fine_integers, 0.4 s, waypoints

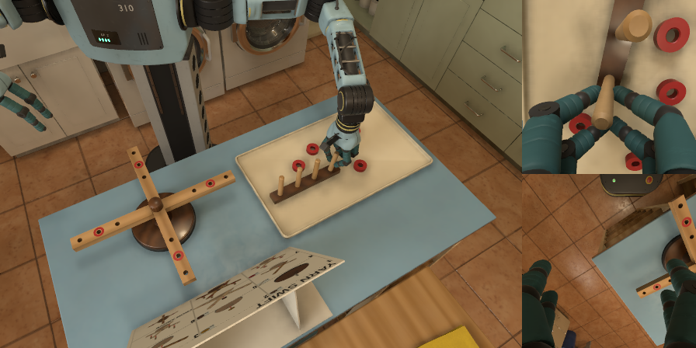R 411 -156 1106, 0 0 -100, 0 100 0, 112, tips 19 -66 131, 19 66 131, -19 66 131, -19 -66 131. L 291 583 868, 0 0 -100, -70 -71 0, 7, tips 19 10 130, 19 -14 131, -19 -4 130, -19 6 130. Base. Camera 903 401 1689, -55 -3 -83, -6 100 1
41098,-15649,110636,1,-31395,23,11170,1859,-6585,13115,1857,6570,13121,-1857,6570,13121,-1857,-6570,13121,29059,58336,86770,-29067,11907,-27,705,1852,959,13008,1857,-1367,13081,-1857,-400,12986,-1857,569,12988,0,0,0

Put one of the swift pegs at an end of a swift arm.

41083,-15659,110641,1,-31404,-4,11170,1859,-6583,13117,1857,6567,13123,-1857,6567,13122,-1857,-6567,13123,29115,58315,88171,-29068,11906,-30,0,1852,-1127,11831,1857,1902,11021,-1857,2532,10794,-1857,-2345,10884,-3,-2,-2
